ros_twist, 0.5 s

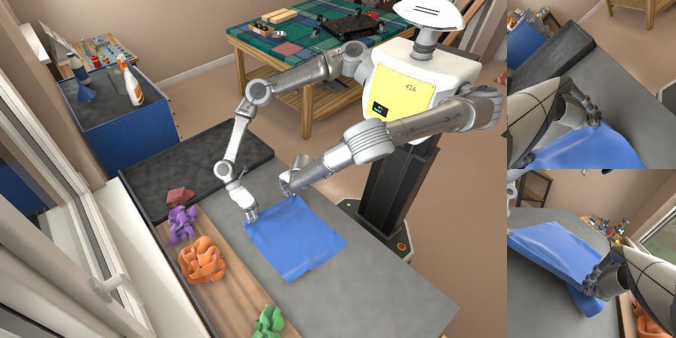R 673 -153 64, 0 22 -98, 0 98 22, 0, tips 17 42 135, 26 53 135, 6 53 136, -11 52 131. L 465 -151 66, 0 20 -98, 0 98 20, 0, tips 17 -43 136, 28 -54 136, 8 -55 136, -11 -51 131. Base. Camera 1027 448 1061, -37 -59 -72, -81 59 -7

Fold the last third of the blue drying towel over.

right_twist: {linear: {x: 0.003, y: -0.063, z: -0.052}, angular: {x: 0.11, y: -0.01, z: 0.00}}
right_gripper: {position: 0.000}
right_thumb: {thumb_x: 0.000, thumb_y: 0.000, thumb_z: 0.000}
right_index: {index_x: 0.000, index_y: 0.000, index_z: 0.000}
right_middle: {middle_x: 0.000, middle_y: 0.000, middle_z: 0.000}
right_ring: {ring_x: 0.000, ring_y: 0.000, ring_z: 0.000}
left_twist: {linear: {x: -0.002, y: -0.065, z: -0.053}, angular: {x: 0.11, y: 0.00, z: 0.00}}
left_gripper: {position: 0.000}
left_thumb: {thumb_x: 0.000, thumb_y: 0.000, thumb_z: 0.000}
left_index: {index_x: 0.000, index_y: 0.000, index_z: 0.000}
left_middle: {middle_x: 0.000, middle_y: 0.000, middle_z: 0.000}
left_ring: {ring_x: 0.000, ring_y: 0.000, ring_z: 0.000}
cmd_vel: {linear: {x: 0.000, y: 0.000}, angular: {z: 0.000}}
